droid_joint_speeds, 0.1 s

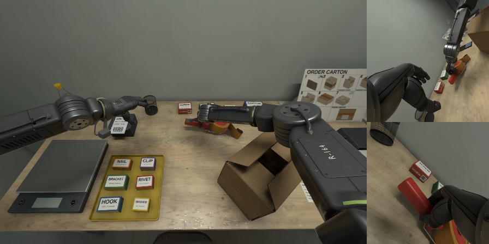R joints 79 18 -114 68 47 -46 78, 640 -89 942, 0 -3 -100, 100 1 0, 16, tips 14 25 104, 17 54 106, 4 54 105, -10 53 102, -23 53 91. L joints 77 72 -86 125 62 -26 21, 499 156 1158, 31 -28 -91, -64 65 -41, 55, tips 13 -6 104, 18 -73 105, 3 -73 105, -11 -74 103, -24 -75 92. Torso joints 871. Base. Head 0 49. Camera 133 1 1539, 66 0 -75, 0 -100 0

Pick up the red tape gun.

[0.00, 0.00, -0.01, 0.01, -0.04, -0.02, 0.02, 0.98, 0.000, 0.000, 0.000, 0.000, 0.000, 0.000, 0.000, 0.000, 0.000, 0.000, 0.000, 0.000, 0.000, 0.000, 0.000, -0.16, -0.35, -0.04, -0.54, 0.29, 0.27, 0.07, 0.32, 0.000, 0.000, 0.000, 0.000, 0.000, 0.000, 0.000, 0.000, 0.000, 0.000, 0.000, 0.000, 0.000, 0.000, 0.000, 0.000, 0.000, 0.000, 0.00, 0.00, 0.00]
